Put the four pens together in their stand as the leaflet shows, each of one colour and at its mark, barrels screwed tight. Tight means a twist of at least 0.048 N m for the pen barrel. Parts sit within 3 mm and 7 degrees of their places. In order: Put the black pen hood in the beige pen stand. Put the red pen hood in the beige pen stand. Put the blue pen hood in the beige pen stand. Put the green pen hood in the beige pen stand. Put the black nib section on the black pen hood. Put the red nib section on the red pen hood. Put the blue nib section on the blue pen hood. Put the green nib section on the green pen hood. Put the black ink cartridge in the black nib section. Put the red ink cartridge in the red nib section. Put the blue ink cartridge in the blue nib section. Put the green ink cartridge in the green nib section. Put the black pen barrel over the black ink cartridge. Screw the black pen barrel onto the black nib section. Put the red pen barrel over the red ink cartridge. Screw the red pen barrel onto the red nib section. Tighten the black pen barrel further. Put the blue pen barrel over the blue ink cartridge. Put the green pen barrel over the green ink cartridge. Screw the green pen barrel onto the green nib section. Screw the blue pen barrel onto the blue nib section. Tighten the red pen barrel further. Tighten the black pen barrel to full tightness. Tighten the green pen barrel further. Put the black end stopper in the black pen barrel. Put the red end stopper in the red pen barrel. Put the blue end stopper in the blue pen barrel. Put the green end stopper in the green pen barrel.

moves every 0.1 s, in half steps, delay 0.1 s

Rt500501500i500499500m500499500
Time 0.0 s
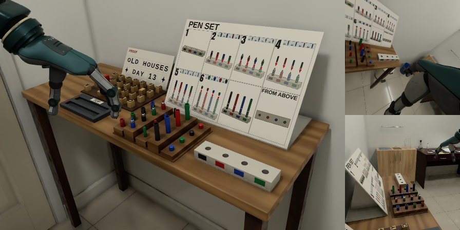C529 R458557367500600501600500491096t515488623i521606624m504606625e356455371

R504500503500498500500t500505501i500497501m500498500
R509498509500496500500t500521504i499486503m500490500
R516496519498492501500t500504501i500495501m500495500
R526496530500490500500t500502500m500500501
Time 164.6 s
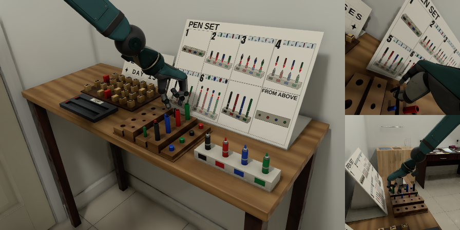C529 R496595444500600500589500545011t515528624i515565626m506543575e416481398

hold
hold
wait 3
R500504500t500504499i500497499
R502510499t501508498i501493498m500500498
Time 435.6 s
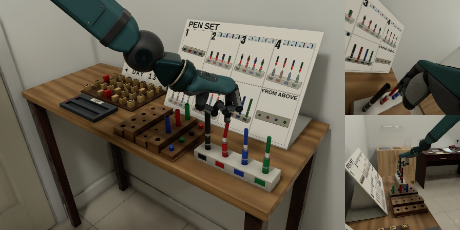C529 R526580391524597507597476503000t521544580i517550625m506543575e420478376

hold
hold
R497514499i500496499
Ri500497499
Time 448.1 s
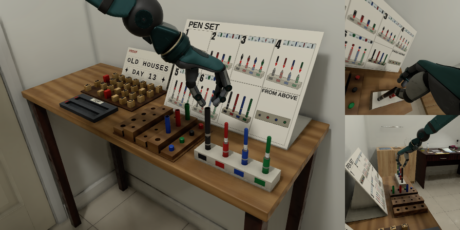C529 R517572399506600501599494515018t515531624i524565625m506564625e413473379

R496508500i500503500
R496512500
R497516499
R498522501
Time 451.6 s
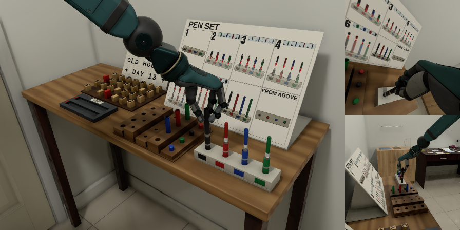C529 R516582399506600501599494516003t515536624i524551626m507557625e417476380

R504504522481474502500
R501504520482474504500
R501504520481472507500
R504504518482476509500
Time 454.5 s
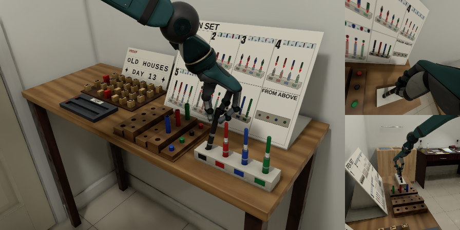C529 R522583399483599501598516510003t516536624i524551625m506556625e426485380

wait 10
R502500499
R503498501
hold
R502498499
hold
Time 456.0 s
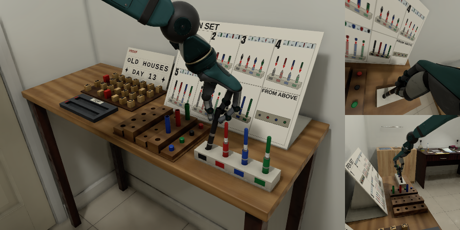C529 R522582399483599501598517510003t516536624i524551625m506556625e426485381

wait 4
R502496499
R503496501
hold
hold
R502496499
hold
hold
Rt500514496i499499500m499492496
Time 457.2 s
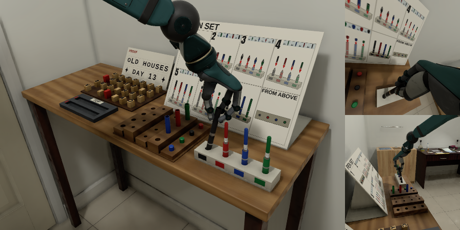C529 R522582400483599501598517510003t516536624i524551625m506556626e425485381

hold
hold
Ri499497498m500492496
hold
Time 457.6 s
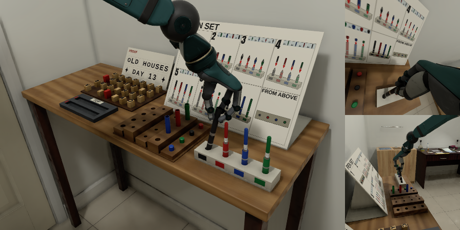C529 R522582400483599501598517510003t516536624i524552626m505556626e425485381

hold
R502502499
R501504497
R501504497
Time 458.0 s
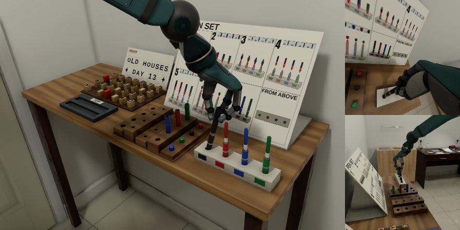C529 R522582400483599501598516510003t516536624i524551625m506556625e426485381

hold
Rt499513495i500498500
hold
R501504497502504499500
R500504491506514499500
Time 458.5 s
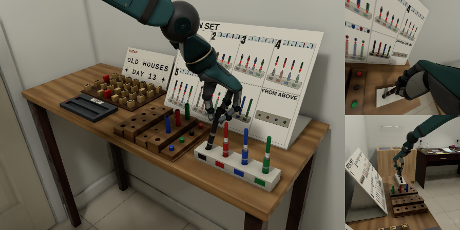C529 R522582399484599501598516510003t516536624i524551626m506556625e426485381

R498504483513526498500
R493502477516532497500
R488502475515530490500
R482502482512518483500
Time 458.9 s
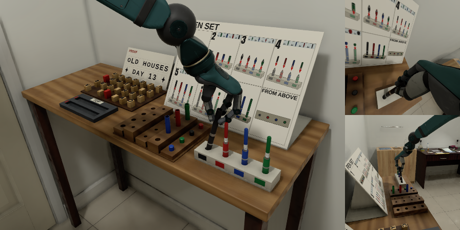C529 R522582397486598511599515497002t516537624i525552626m506556625e424483379

R479500493503502479500t501511496i497493497m500494497
R482500504493486481500
R486500513486474485500
R490500520480470487500
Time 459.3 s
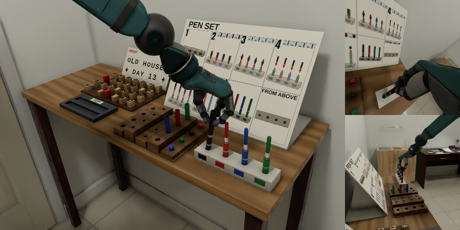C529 R518582396499599514600502494002t515537624i524551625m506556625e419478378

R491500522480468490500
R493500523479468493500
R496500524479468497500
R499502525479470502500
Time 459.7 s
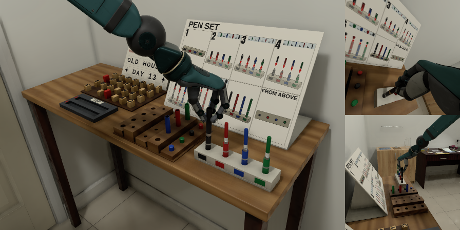C529 R517582399505600500598495517002t515537624i524551625m506557625e418477380

R502502523480470505500
R502502523479470508500
R505504520481474511500
R516504510491492518500
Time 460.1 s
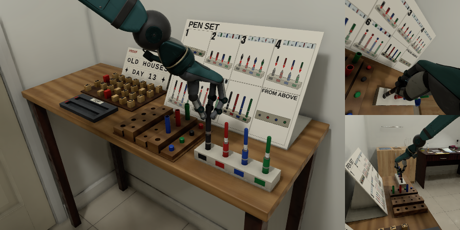C529 R517582404503599484591503540002t515537624i524550625m506557625e420479383

R524504499502512523500t502512496i499496498m500493497
R526504490510526520500
R522502485513532514500
R515502481514534511500t503513496i499498500
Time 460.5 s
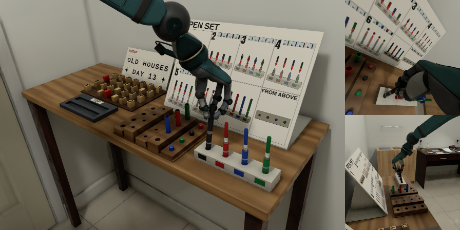C529 R520583403490598485592515535002t514535624i524549624m506555625e424484383

R513502480514536506500
R509504478517538503500
R506504475516538501500
R498502474516536497500
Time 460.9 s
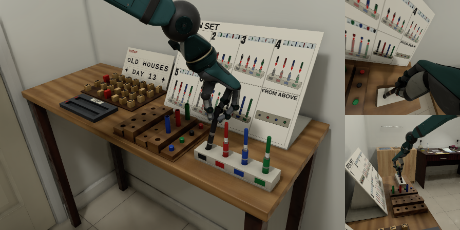C529 R522583400483599501598517511002t515536624i524550625m506556625e426485380

R494502474516534492500
R485502474515530486500
R478502477514522482500
R478502491504504480500
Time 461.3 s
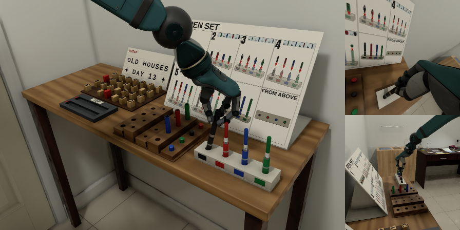C529 R521583397489599513599512493002t516536624i524551626m506556625e423482379

R483500506493486481500
R488498517486474485500
R490498520481470489500
R492498520480470490500
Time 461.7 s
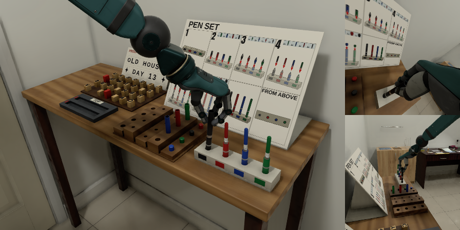C529 R518582397502600509600498502002t516537624i524551626m506556625e418477379

R494500521480470492500
R495500522479468497500
R498500523479468502500
R500500522478470504500
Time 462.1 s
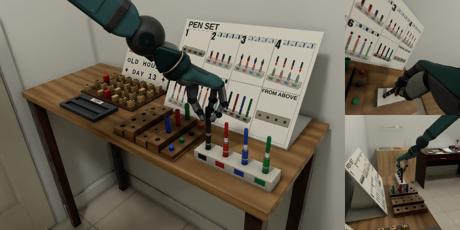C529 R517582401506600497597495522002t516537624i524551626m506556625e418477380

R503502521479472508500
R511504517485480514500
R520504513490490520500
R523502502500508522500
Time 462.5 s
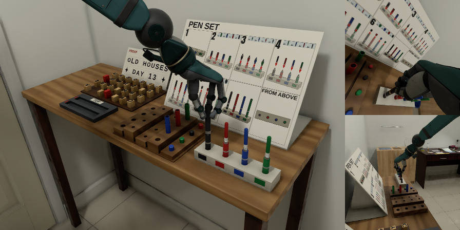C529 R518583404500599483591507541002t516537624i524551626m506556625e421481383

R524502490509524518500
R521502483513532514500
R517502481515536508500
R513502480516536506500
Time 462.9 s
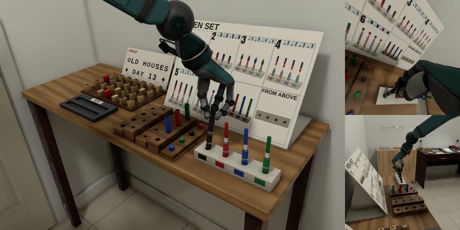C529 R521583402486598489595517528002t516535624i524550625m506555625e425485382

R509502478515536504500
R504502476516536501500
R499502476516536497500
R494502474517536494500
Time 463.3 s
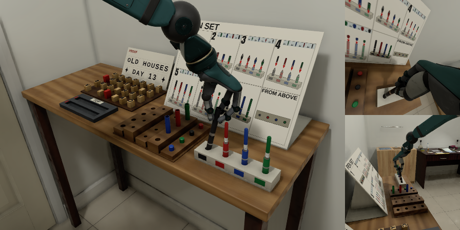C529 R522583399483598502598517508002t516536624i524550625m506555625e426485380

R488502475517532489500
R481500480511518481500
R478500491503502479500
R482500504495486480500
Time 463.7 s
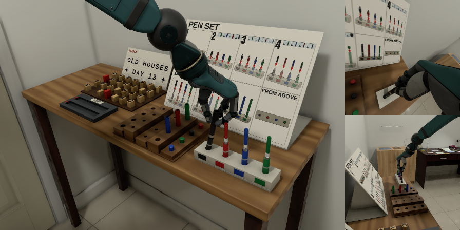C529 R520582396492598515599509490002t516536624i524551626m506556625e422480378

R486498513486476485500
R491498518482470486500t500513496
R493498521481468489500
R493500523479468494500
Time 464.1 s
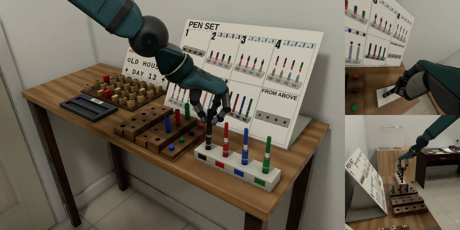C529 R517582398503600507600497505002t516537624i524551626m506556625e418477379

R495500522479468497500
R498502523479470502500
R502502521479472503500
R503502514488482503500
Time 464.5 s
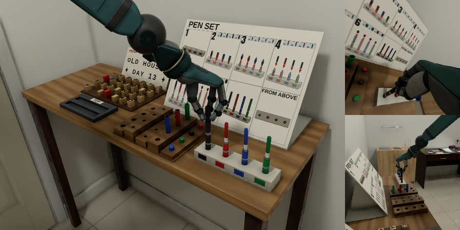C529 R517582401506600493596497528002t516537624i524551626m506557625e418477381

hold
hold
R499500503500500500500
R500500504498498501500t500511496i499497498m500492496
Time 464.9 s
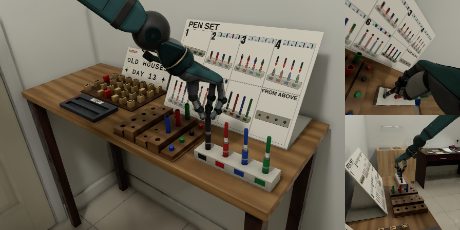C529 R517582403505599488594500535002t516537624i524551626m506557625e419478382

R503502510491488504500
R507504514486482509500
R516504510493492517500
R525502501502510523500
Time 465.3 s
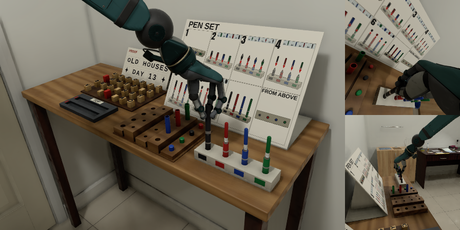C529 R517583404502598482590506543002t515536624i524551625m506556625e421480383

R527502491508524521500t501513496i499499500
R523500484512532516500
R517500481514536511500
R515500480516536506500
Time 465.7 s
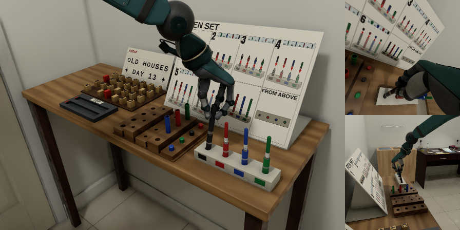C529 R521583403487598488594516530002t515536624i524550625m506556625e425485383

R510502480516536501500
R505502478515536499500
R498500474516536497500
R493500472517534494500
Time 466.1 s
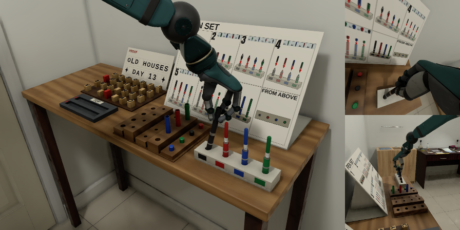C529 R522583400483599503598517508002t515536624i524551625m506556625e426485381

R485500474516530488500
R479500479513522480500i499496499
R478500491503502479500
R482498504491484482500
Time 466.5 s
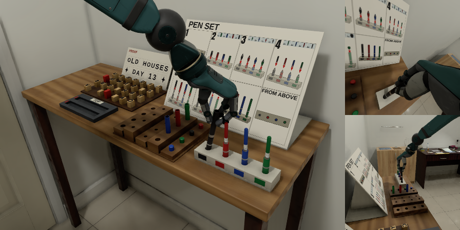C529 R520582396493598516599508489002t516537624i524552626m506557625e421480378

R489500514484474486500
R492500520481470489500
R490500520480468492500
R493500521479468493500
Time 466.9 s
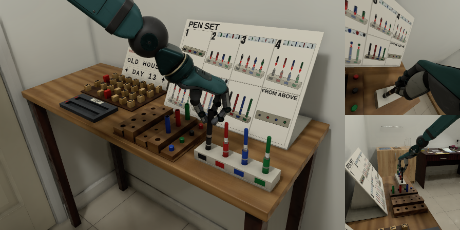C529 R517582398503600508600497505002t516537624i524552626m506557625e418477379

R495500522479468497500
R498500523479470502500
R502500523479470503500
R506502522479472508500
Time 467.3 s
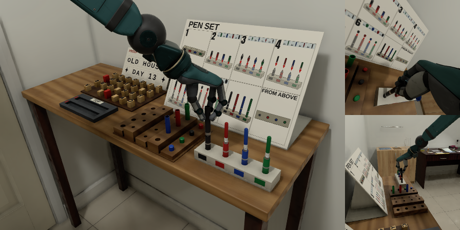C529 R516582402505600493596497528002t516537624i524552626m506557625e418477381

R511502517485478514500
R519502511490490520500t500508497i499498499m499494497
R522502500502508521500t500510497i499498499m499493497
R525502492509524518500t501512496i499498499
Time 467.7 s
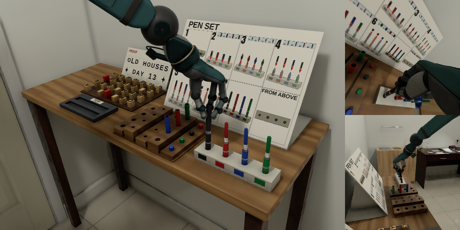C529 R518583404498598482590509542002t516536624i524551626m506556625e421481383

R523500484513532514500t501515495m500495498
R519500480516536510500t501515495
R514500478516536506500
R507502477515536504500
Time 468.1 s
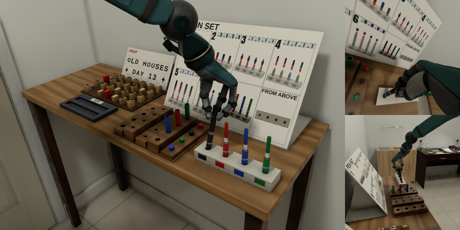C529 R521583402485598491595517525002t515535624i524550625m506555625e426485382

R504502476515536499500
R499502476516536497500
R494502474518536491500
R487502473517532489500
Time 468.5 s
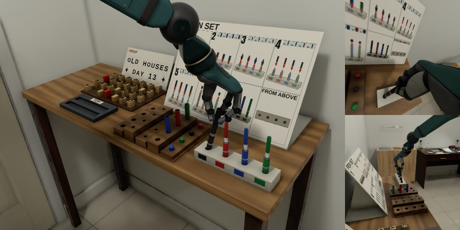C529 R522583399484598506599516503002t516537624i524552626m506556625e425484380

R481500480512518483500
R478500491503502479500
R482500504494486478500
R486498513486476485500
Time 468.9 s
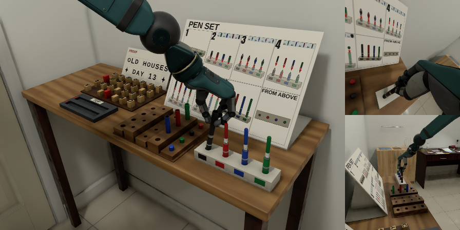C529 R519582396496599515599505491002t516537624i524552626m506556625e420479378

R490500520481470489500t500511496i499495499m500493497
R491500522480468490500
R493500521479468493500t499507497i499496498m500494497
R497500521479470497500
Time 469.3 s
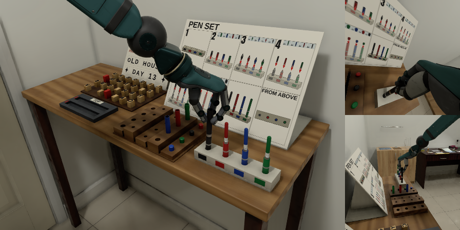C529 R517582399504600504599495511002t516538624i525552626m506556626e418477379

R501502524479470502500
R501502524478470506500i499498499
R502502523479470508500
R505504520483474511500
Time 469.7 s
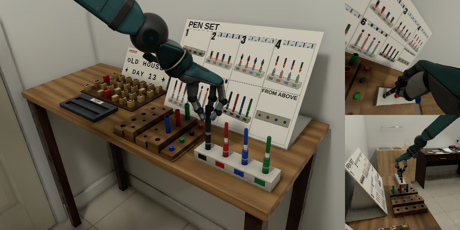C529 R517583402505599489594499533002t515537623i525551625m506556625e418478382

R516504510493492517500
R524502499502512523500t500511497
R527500491511526522500t501513497
R524500486514532515500t501515496m500494498
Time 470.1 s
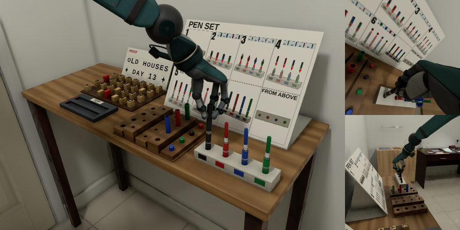C529 R519583404494598483591512540002t515535624i524550625m506555625e423482383

R518500482515536508500t502515495
R515502480516536506500t501514495m500494497
R508500476515536504500
R506500475516536501500
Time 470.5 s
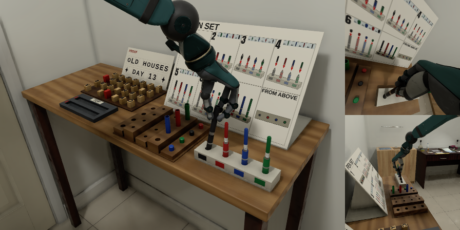C529 R522583401484599495597517519002t515536624i524551625m506556625e426485382

R499500476516536497500
R492500475516536492500
R485500474517530485500i498496499m500492497
R480500477515524481500
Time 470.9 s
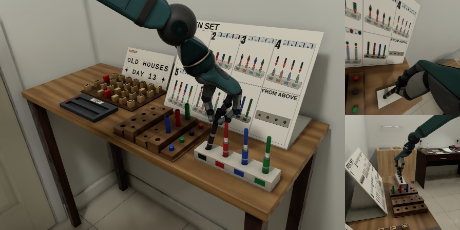C529 R522583398486598510599515497002t516537624i525552625m506556625e424483379

R484500486509514487500
hold
hold
hold
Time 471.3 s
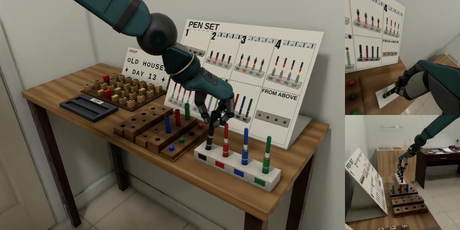C529 R519582395496598518599506487002t516537624i524552626m506556626e420479378

R495500504495490494500
R492498511489480487500
R490498516484472486500
R490498520482470486500
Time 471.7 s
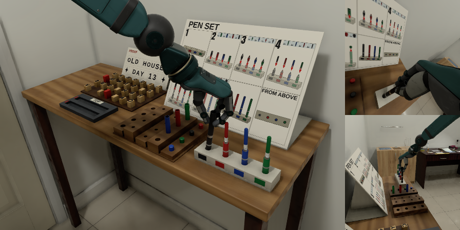C529 R518582396499599514600502494002t516537624i524552626m506556626e419478378

R493498521480470490500
R493500523479470494500t500510496m499493496
R496502524479470497500t500508498i499496499m500494497
R499502525479468502500
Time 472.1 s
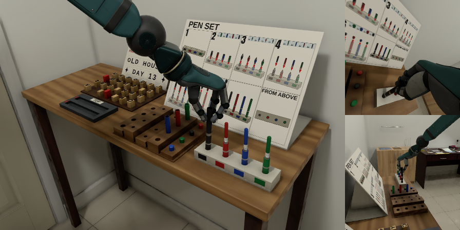C529 R517582399505600500599495516002t516538624i524552626m506556626e418477380

R501502524478468504500m500494497
R504502522479472508500t500509497
R511502519485480514500
R519504511490492520500
